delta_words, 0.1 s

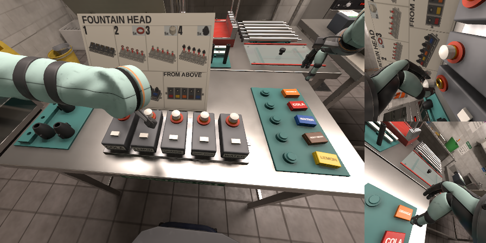R 415 289 418, 0 100 0, 35 0 94, 59, tips 13 3 105, 18 75 105, 4 75 105. L -191 303 283, -60 80 5, -8 0 -100, 18, tips 12 -22 104, 18 -53 105, 3 -52 106. Base. Head 5 37. Camera 405, -2 81 59, 100 3 0

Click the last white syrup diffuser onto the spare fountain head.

R right 0 tipaway 0 open 1t500500500i500500500m500500500 L left 1 near 1 tipright 3 close 15t501489497i499507498m500504498 B500500500
